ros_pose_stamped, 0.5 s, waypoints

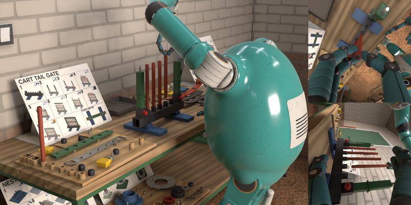R 287 -174 962, 23 95 21, -23 -16 96, 126, tips 0 -75 146, 12 74 147, -12 74 147. L 435 -78 1183, 5 3 -100, -85 -52 -6, 1, tips 0 10 144, 12 -12 146, -12 -6 145. Base. Camera -721 1568 1523, 58 -77 -28, -80 -60 -1
right_pose: {position: {x: 0.2873, y: -0.1738, z: 0.9616}, orientation: {x: 0.014, y: 0.628, z: 0.760, w: 0.166}}
right_gripper: {position: 0.1261}
right_thumb: {thumb_x: 0.0000, thumb_y: -0.0750, thumb_z: 0.1456}
right_index: {index_x: 0.0115, index_y: 0.0737, index_z: 0.1467}
right_middle: {middle_x: -0.0115, middle_y: 0.0737, middle_z: 0.1467}
left_pose: {position: {x: 0.4354, y: -0.0779, z: 1.1827}, orientation: {x: -0.871, y: 0.490, z: -0.015, w: 0.025}}
left_gripper: {position: 0.0012}
left_thumb: {thumb_x: 0.0000, thumb_y: 0.0096, thumb_z: 0.1441}
left_index: {index_x: 0.0115, index_y: -0.0117, index_z: 0.1458}
left_middle: {middle_x: -0.0115, middle_y: -0.0056, middle_z: 0.1454}
base: {forward: 0.0000, left: 0.0000, turn_left: 0.000}

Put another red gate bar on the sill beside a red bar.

right_thumb: {thumb_x: 0.0000, thumb_y: -0.0749, thumb_z: 0.1456}
right_index: {index_x: 0.0115, index_y: 0.0736, index_z: 0.1468}
right_middle: {middle_x: -0.0115, middle_y: 0.0736, middle_z: 0.1468}
left_pose: {position: {x: 0.4351, y: -0.0770, z: 1.1726}, orientation: {x: -0.871, y: 0.490, z: -0.010, w: 0.028}}
left_gripper: {position: 0.0000}
left_thumb: {thumb_x: 0.0000, thumb_y: -0.0072, thumb_z: 0.1349}
left_index: {index_x: 0.0115, index_y: 0.0082, index_z: 0.1358}
left_middle: {middle_x: -0.0115, middle_y: 0.0019, middle_z: 0.1422}
base: {forward: -0.0001, left: 0.0000, turn_left: 0.000}
